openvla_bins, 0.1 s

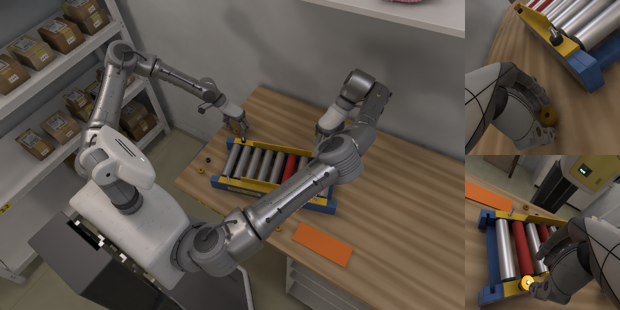R 344 -43 1155, 12 58 80, -83 51 -24, 36, tips 14 24 134, 25 77 135, 7 76 135, -11 43 71. L 17 -113 1423, 12 58 80, -92 -23 31, 37, tips 14 -24 134, 26 -78 136, 7 -78 135, -11 -43 71. Base. Camera 1103, -12 -58 -80

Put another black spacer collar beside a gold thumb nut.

128 128 128 128 128 128 89 128 128 128 128 128 128 128 128 128 128 128 128 128 126 125 128 128 128 91 128 128 128 128 128 128 128 128 128 128 128 128 128 128 128
